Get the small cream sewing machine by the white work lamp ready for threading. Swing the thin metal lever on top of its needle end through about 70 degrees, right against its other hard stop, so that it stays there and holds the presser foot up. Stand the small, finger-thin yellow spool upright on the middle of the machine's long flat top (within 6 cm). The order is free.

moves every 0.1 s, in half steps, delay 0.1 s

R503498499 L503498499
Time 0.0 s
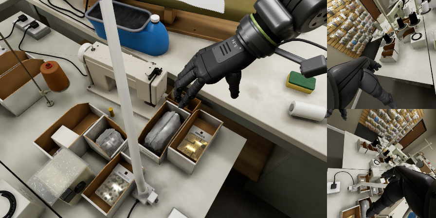C557 R521580308500600500402500482081t513490603i518589604m503590605r489590602l476588586e611555341 L483598203500600500598500518081t513510603i518411604m503411605r489410602l476412586e549550144

R501502503499504502500
R498508510497510503500
R496516520496516505500t500503501i500498501m500499500r500499500l500499501
R494520526495520507500t500510503i500495502m500497501r500497500l500498501
R492522529495524507500t500503501i500499500m500499500
R491524531494526508500t500513503i500493502m500495500r500497500l500498501
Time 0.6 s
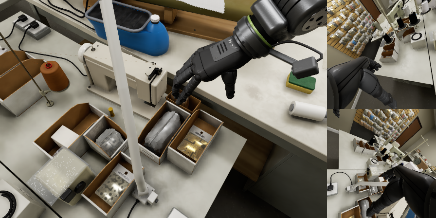C557 R520582311498600498401498489081t513493604i518587605m503589605r489589602l476587586e613555340 L483598203500600500598500518081t513510603i518411604m503411605r489410602l476412586e549550144

R488526534492528508500t500498500i500500499m500499500r500498500l500501500
R489528537492530508500t500503501i500501500r500497500l500498501
R486528538492532508500t500512501i500496501m500498500
R486530540492534510500t500498499i500501499m500496500r500498500
R485530541492536510500t500496499i500501499r500498500l500499500
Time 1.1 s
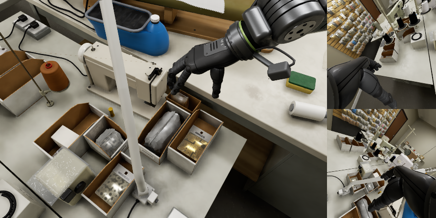C557 R517588319492599493401493511070t512501606i518582607m503586606r490584602l477583589e616554339 L483598203500600500598500518081t513510603i518411604m503411605r489410602l476412586e549550144

R486532544491536511500t500493498i500503498m500497500r500497500
R486534544491536511500t500499499m500497500r500497500l499500500
R485536546491538511500t500501499i500503498m500497499r500497500l499501500
R484538548491540511500t500502500i500504499m500497500r500497500l499500500
R484536550491540511500t500510501i500501500
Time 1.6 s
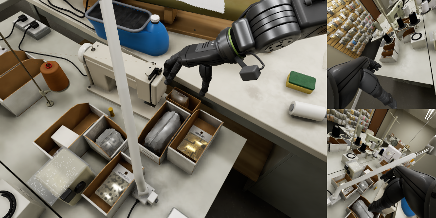C557 R513596328482598489408487537068t512499605i517579607m503580605r490580602l477579590e617552338 L483598203500600500598500518081t513510603i518411604m503411605r489410602l476412586e549550144

R482538549491540511500t500502500i500505498m500497500r500498500l500499501
R484538548491542511500t500501500i500499499m500497500r500497500
R484540548491542511500t500500499i500495499m500496500r500497500l501497501
R484540550491542511500r500497500
R483540551491542511500t500503500m500497500r500497500l500499500
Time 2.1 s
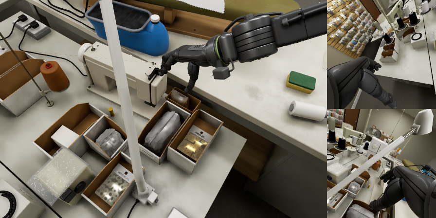C557 R508604339471595489424484564061t512503605i517578607m503576605r490576602l477576591e613553339 L483598203500600500598500518081t513510603i518411604m503411605r489410602l476412586e549550144

R481540551491542511500t500505500i500505499
R481540551491544511500t501517499i500498500m500494499r500497500l499499500
R482538549491542511500t500501500i500499500m500497500
R483536547491542511500t500499500i500493499m500498500r500497500l499500499
R483536547491540511500t500503500i500499500m500498500r500496500l500499499
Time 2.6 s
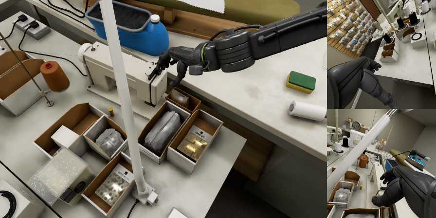C557 R504613350461592492449485585045t513515604i517575606m503570605r490572602l477571593e607560344 L483598203500600500598500518081t513510603i518411604m503411605r489410602l476412586e549550144

R483536547491540511500t501517497i500496500m500495499r500497500l500500499
R483536545491540511500t499500500m500498500r500497500l499502498
R484536543491538511500t500495500m500498500r500498500l499503498
R487534542492536510500t499492501i500497500r500498500
R487532542492534510500t500499500i500496499m500498500r500497500l500498499
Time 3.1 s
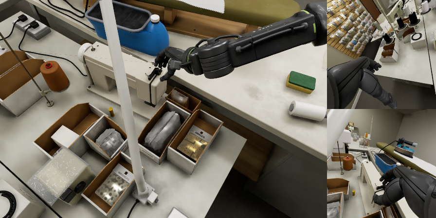C557 R499621361452588498476489597040t513516604i517570606m504567605r490568602l477569592e599566347 L483598203500600500598500518081t513510603i518411604m503411605r489410602l476412586e549550144

R488528540492534510500m500497500l500496500
R486526538492532510500t500503500i501495500m500497500r500497500l500495500
R487524536492532508500t500507499i500497500m500499500
R489524532494528508500t501519496i500491499m500496499
R490524528495526507500t500502500i500498500m500499500
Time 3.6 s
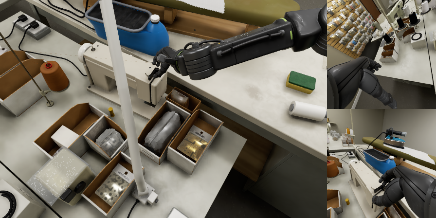C557 R496628370446584505501495600035t513516604i518564605m504563605r490564602l477565592e592572348 L483598203500600500598500518081t513510603i518411604m503411605r489410602l476412586e549550144

R491522527495524507500t500494501i500501500
R492520525495522507500m500501501
R494514519496518505500
hold
hold
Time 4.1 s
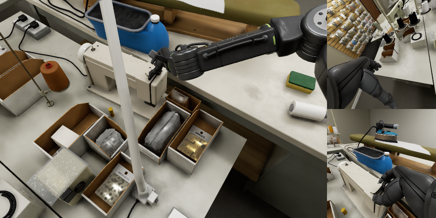C557 R493633376444582511518500598033t513517604i517563605m504563605r490564602l477565592e587577348 L483598203500600500598500518081t513510603i518411604m503411605r489410602l476412586e549550143

hold
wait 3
R503496497
hold
hold
hold
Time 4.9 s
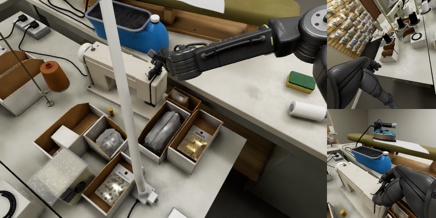C557 R493633377444582511520500598034t513516604i517563605m504563605r490564602l477565592e586577348 L483598203500600500598500518081t513510603i518411604m503411605r489410602l476412586e549550144

hold
R500502500
R496506500
R493512501
R492514503
R491516505
R490518504
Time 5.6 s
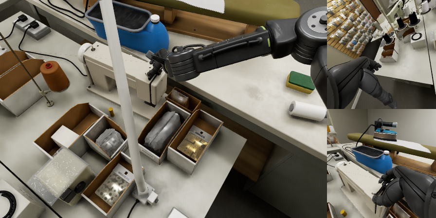C557 R492635377444582511520500598034t513516604i517563605m504563605r490564602l477565592e585578348 L483598203500600500598500518081t513510603i518411604m503411605r489410602l476412586e549550144

R490520504
R490522504
R489520506
R490520504
R491516505
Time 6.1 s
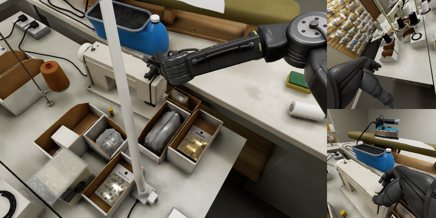C557 R489640378444582511520500598034t513516604i517563605m504563605r490564602l477565592e581581348 L483598203500600500598500518081t513510603i518411604m503411605r489410602l476412586e549550143

R493514501
R497508501
R500502500
hold
hold
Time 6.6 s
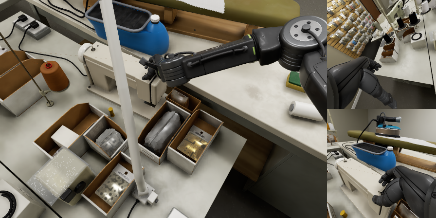C557 R487643379444582511520500598034t513516604i517563605m504563605r490564602l477565592e579583348 L483598203500600500598500518081t513510603i518411604m503411605r489410602l476412586e549550143

hold
R502498501
R503498503
R505496504
R505496504
hold
R503496503
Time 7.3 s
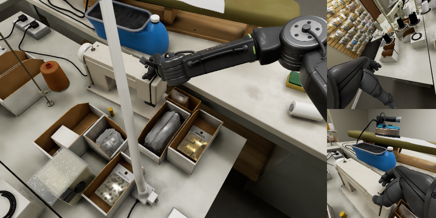C557 R487642380444582511520500598034t513516604i517563605m504563605r490564602l477565592e579583348 L483598203500600500598500518081t513510603i518411604m503411605r489410602l476412586e549550143

R504496502
R506496502
R506496502
hold
R503498503
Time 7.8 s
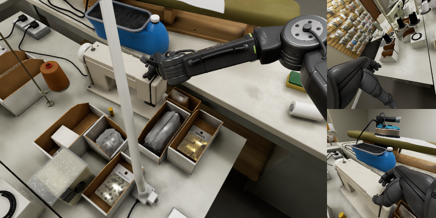C557 R488642381444582511520500598034t513516604i517563605m504563605r490564602l477565592e579583348 L483598203500600500598500518081t513510603i518411604m503411605r489410602l476412586e549550143

R505498504
R507498505
R508496506
R508496508t500502500
R508496508
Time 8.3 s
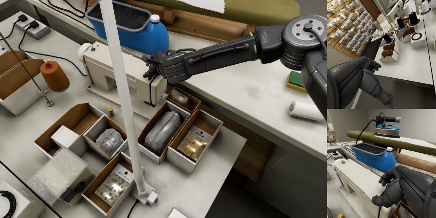C557 R488642382444582511520500598036t513514604i517563605m504563605r490564602l477565592e580582348 L483598203500600500598500518081t513510603i518411604m503411605r489410602l476412586e549550143

R507496509t499504500
R509496510
R509496510t499504500
R508496508
R508498508
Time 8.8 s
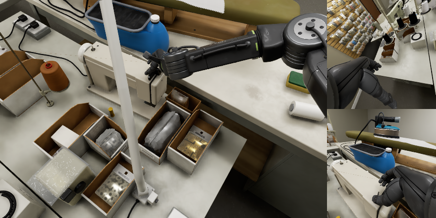C557 R489642385444582511520500598034t513516605i517563605m504563605r490564602l477565592e581582348 L483598203500600500598500518081t513510603i518411604m503411605r489410602l476412586e549550144

R508498508
R510498508
R510498508
R508498508
R508498508
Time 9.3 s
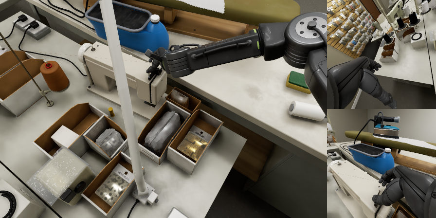C557 R491642387444582511520500598033t513517605i517563605m504563605r490564602l477565592e581581348 L483598203500600500598500518081t513510603i518411604m503411605r489410602l476412586e549550143

R507498505t499500500
R505498504
R506498502
R506498502
R506498502t500499500
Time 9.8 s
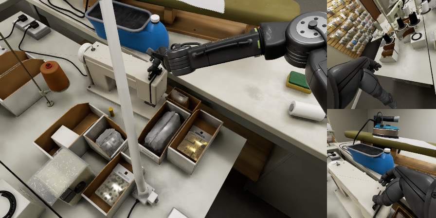C557 R491642388444582511520500598033t512517605i517563605m504563605r490564602l477565592e582581348 L483598203500600500598500518081t513510603i518411604m503411605r489410602l476412586e549550143

R504498502
R504498502
R504498502
R506498502
hold
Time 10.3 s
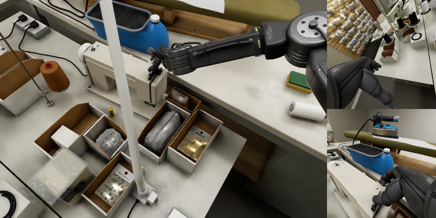C557 R492642389444582511520500598034t512516605i517563605m504563605r490564602l477565592e582580348 L483598203500600500598500518081t513510603i518411604m503411605r489410602l476412586e549550143

R506498502
R504498502
R505498504
hold
R505498504
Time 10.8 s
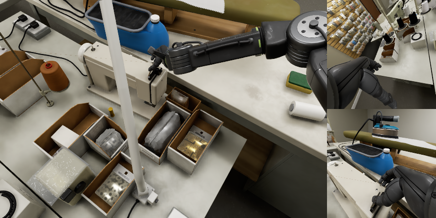C557 R492642389444582511520500598035t513515605i517563605m504563605r490564602l477565592e582580348 L483598203500600500598500518081t513510603i518411604m503411605r489410602l476412586e549550143

hold
R505498504t500503499
hold
R505498504
Rt499505499
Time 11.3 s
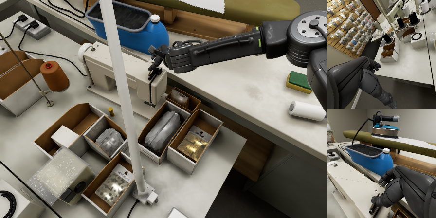C557 R493642390444582511520500598037t513513604i517563605m504563605r490564602l477565592e582580348 L483598203500600500598500518081t513510603i518411604m503411605r489410602l476412586e549550144

hold
Rt499507500
Rt498507500
Rt498508500
Rt498508499
Rt498509499
R504492500t497509499
R503482497
R503472493t497509498
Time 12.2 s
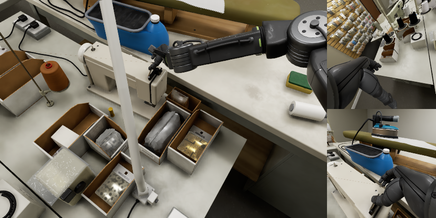C557 R493642390444582511520500598035t514516605i517563605m504563605r490564602l477565592e582580348 L483598203500600500598500518081t513510603i518411604m503411605r489410602l476412586e549550144

R502466486500498500500
R500466478500496500500t499501499
R498468473500494500500t501495501
R497474466501492503500t501494501
R493478460501490503500t501495501
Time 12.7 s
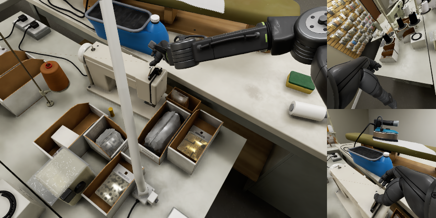C557 R492635387444582510518500598030t512520604i517563605m504563605r490564602l477565592e585578348 L483598203500600500598500518081t513510603i518411604m503411605r489410602l476412586e549550143

R491482453501486503500
R491486449501486503500
R491492444500484504500
R491496444500486504500
R491498444498486504500
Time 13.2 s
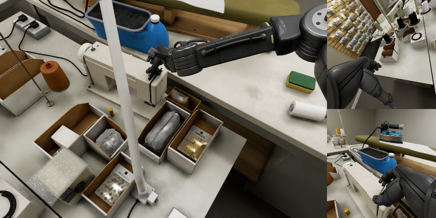C557 R490633377441581505509500600033t512517604i517563605m504563605r490564602l477565592e586576348 L483598203500600500598500518081t513510603i518411604m503411605r489410602l476412586e549550143

R490500446498486504500
R489500448498486504500
R489502450501488503500
R490502452501488503500
R490504452499490502500
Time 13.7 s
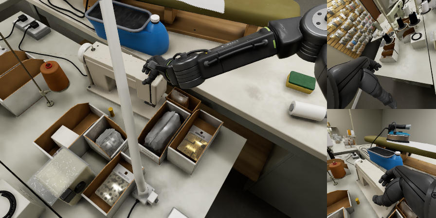C557 R487633366439579500499500600033t512517604i517563605m504563605r490564602l477565592e586576348 L483598203500600500598500518081t513510603i518411604m503411605r489410602l476412586e549550144

R491506455498490504500
R491508455498490504500
R493508460
R492508466501492503500
R495506476
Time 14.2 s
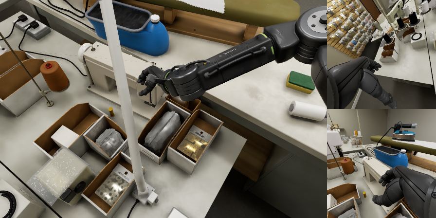C557 R485635357438578495493500600033t512517604i517563605m504563605r490564602l477565592e585578348 L483598203500600500598500518081t513510603i518411604m503411605r489410602l476412586e549550144

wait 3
R503498497
hold
hold
Rt501496501i500504501m500497498r500499500
Rt500489502i498512502m500485489r500488495l501495499
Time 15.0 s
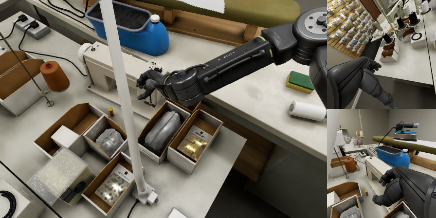C557 R484636354437578494491500600034t512517604i517563605m504562605r490563602l477565592e584578348 L483598203500600500598500518081t513510603i518411604m503411605r489410602l476412586e549550144

Rt500480500i496519500m501475473r501477482l503480493
Rt500478498i496520498m501480465r502472462l506468475
Rt500484497i497514497m501490471r501484464l505475463
Rm501498487r501494476l502490471
Rm501499495r500500490l500500484
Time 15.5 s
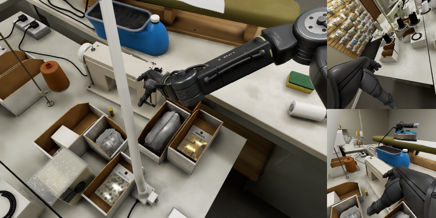C557 R484636354437578494491500600058t512492604i513588604m505537566r491534563l483531561e584578348 L483598203500600500598500518081t513510603i518411604m503411605r489410602l476412586e549550144

Rm500500497
Rt500499500r500501497l500500497
Rr500500498
hold
Rl500500499
R503500499 L503500497
R503506499e500514500 L503508497e499510502
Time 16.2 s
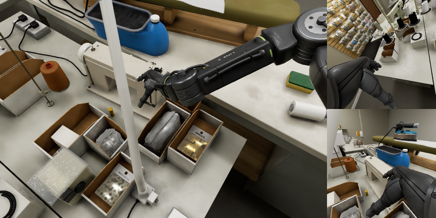C557 R484636354437578494491500600060t512489603i513587605m505537563r491533555l482532551e584578348 L483598203500600500598500518081t513510603i518411604m503411605r489410602l476412586e549550144

R503520499e500528500 L503522497e499524502
R503536499e500544500 L503538499e499542502
R503552499e498554499 L503552499e497554501
R501564498e496558500 L503564499e496560500
R502560496e496556500 L503562499e497558501
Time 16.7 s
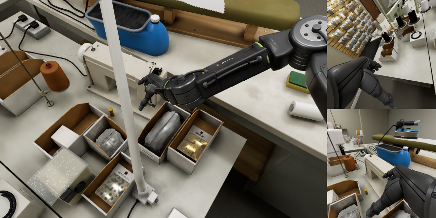C557 R484641354438578494491500600060t512489603i513587604m505537563r491533555l482532550e584584348 L483603203500600500598500518081t513510603i518411604m503411605r489410602l476412586e549556143

R503558497e496556500 L503560499e497556501
R503550499e498552499 L503550497e499552502
R503546499e498552499 L503548497e499552502
R503550499e498554499 L503550497e499554502
R503550499e500556500 L503552499e499556502
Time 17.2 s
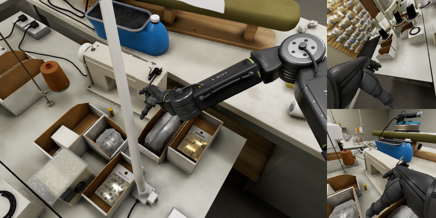C557 R484654354438578494491500600060t512489603i513587604m505537563r491533555l482532550e583596348 L483616203500600500598500518081t513510603i518411604m503411605r489410602l476412586e549567143

R503552499e498558499 L503554499e499556502
R503552499e498558499 L503552499e499556502
R503552499e498558499 L503554499e499556502
R501546498e500556500 L503548499e499554502
R501536498e502550501 L501536498e501548503
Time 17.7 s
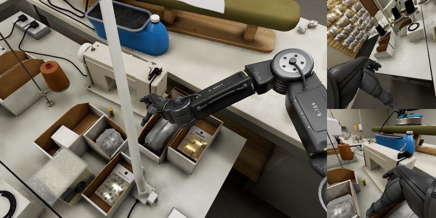C557 R484666354437578494491500600060t512489603i513587604m505537563r491533555l482532550e584608348 L483628203500600500598500518081t513510603i518411604m503411605r489410602l476412586e549579143

L502520496
hold
hold
L503500499
hold
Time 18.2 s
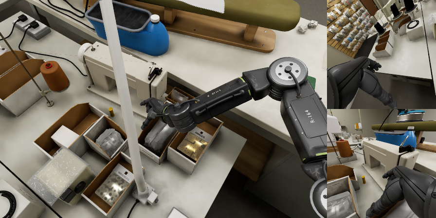C557 R484670354437578494491500600060t512489603i513587604m505537563r491533555l482532550e584614348 L483633203500600500598500518081t513510603i518411604m503411605r489410602l476412586e549585143

R503500499
hold
R500500500t500501500i500499500
R495500502t500506502i500494502m500500499
R487502505t500503501i500498500m501500500
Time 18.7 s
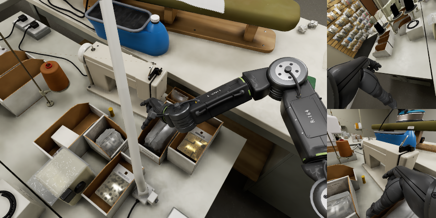C557 R484671354437578494491500600058t512490603i513585605m505537563r491533555l482532550e584614348 L483633203500600500598500518081t513510603i518411604m503411605r489410602l476412586e549585144

R481504509t500503501
R476504512500502500500t500504500i500500499
R473506513t500509502i500496501m500500499
R470506514t500501500i500504499m499500500
R468508515499502502500t500502499i500502498
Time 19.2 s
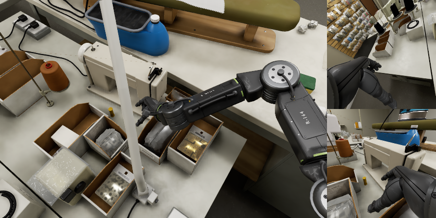C557 R479672357438578494491500600046t513498605i513578607m506537562r491533555l482532550e580616348 L483633203500600500598500518081t513510603i518411604m503411605r489410602l476412586e549585144

R468508515i500502499
R469510517t500502499i500500499
R469510517502502501500t500505500i500497499
R470512520t500503500i500497499
R468514519502504501500t500512501i500495501m500500499r500501499l501500499
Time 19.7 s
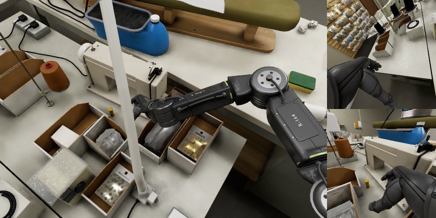C557 R471675361437578495492500600042t513502604i513576607m505537562r491533555l482532550e575621347 L483633203500600500598500518081t513510603i518411604m503411605r489410602l476412586e549585144

R470516520t500503500i500505499m501500500r500501500l501500500
R468518519t500504500i500499499
R471518518500502500500t500501500i500497498m500500501r500500501
R471520518t500503500
R473520519500504500500t500503500i500495499
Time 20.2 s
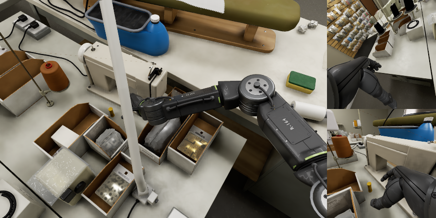C557 R464679365437578496494500600034t513508605i513573606m505537563r491534555l482533550e568627345 L483633203500600500598500518081t513510603i518411604m503411605r489410602l476412586e549585143

R473520519i500490500
R475520518t500503500i500495500
R478522517502502501500t500503500i500495500
R480522516t500504500i500497500
R482522516502504501500t500504500
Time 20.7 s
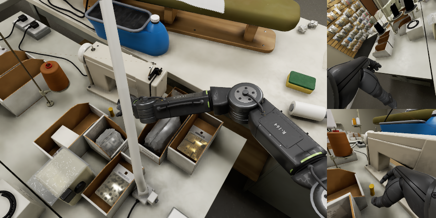C557 R458684370437578497496500600026t513512605i513565606m505537563r491534556l482533550e561632341 L483633203500600500598500518081t513510603i518411604m503411605r489410602l476412586e549585143

R484520513t500505499i500494499m500500499
R486518512t501514497i501485497m500500497r500500498l500500498
R489516511t500501500i500501500m500500499r500499500l500501500
R490514509t500497501m500500501r500500501
R496508505500502500500i499508501r500500501l500500501
